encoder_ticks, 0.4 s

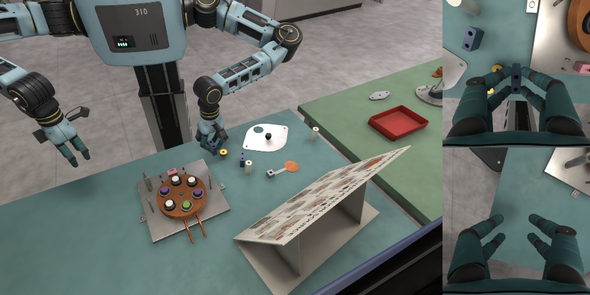R joints 108 51 -119 116 94 -72 19, 424 -194 1029, 0 0 -100, 74 67 0, 38, tips 18 -27 131, 19 27 131, -19 28 131, -19 -27 131. L joints 54 64 -79 128 -115 83 -4, 347 211 939, -1 0 -100, 36 -93 0, 11, tips 19 13 130, 19 -13 130, -19 -14 130, -19 13 130. Torso joints 804. Base. Camera 955 197 1555, -69 5 -72, 11 99 -3
3282,2633,697,3365,3123,1223,2263,38,18,-27,131,19,27,131,-19,28,131,-19,-27,131,2667,2772,1145,3502,736,2989,1999,11,19,13,130,19,-13,130,-19,-14,130,-19,13,130,804,0,0,2048

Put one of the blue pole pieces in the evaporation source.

3283,2634,697,3367,3123,1224,2263,39,18,-27,131,19,28,131,-19,28,131,-19,-27,131,2701,2509,1134,3331,713,3050,2056,0,19,3,126,19,4,122,-19,3,122,-19,-4,122,804,0,0,2048
